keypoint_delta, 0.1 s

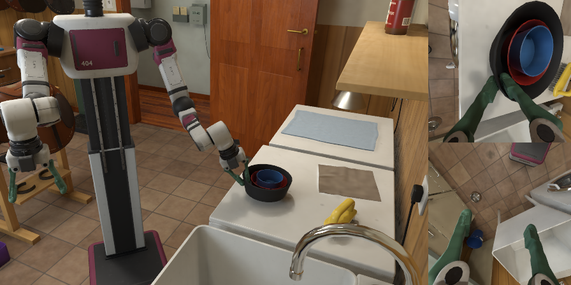R -438 503 719, 0 100 0, 94 0 35, 100. L 114 673 1044, 45 90 0, 90 -45 0, 4. Camera 1594, 0 45 89, 100 -1 0

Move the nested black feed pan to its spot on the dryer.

R499501499500499501500499501 L497517493500500500508497500
